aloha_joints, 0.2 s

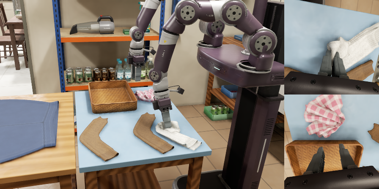R joints 1 32 26 95 0 26 -11, 452 -195 931, 0 0 -100, -18 98 0, 39. L joints -20 49 31 87 -24 29 36, 382 119 821, -16 27 -95, 13 96 25, 9. Torso joints 770. Base. Camera 756 1064 1398, -24 -89 -40, -97 25 3
[-0.348, 0.860, 0.538, 1.514, -0.416, 0.515, 0.628, 0.10, 0.014, 0.560, 0.453, 1.665, 0.003, 0.461, -0.197, 0.42, 0.770, 0.000, 0.000, 0.000]

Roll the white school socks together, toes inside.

[-0.267, 0.818, 0.520, 1.586, -0.238, 0.443, 0.387, 0.05, 0.013, 0.559, 0.453, 1.666, 0.002, 0.461, -0.196, 0.42, 0.770, 0.000, 0.000, 0.000]
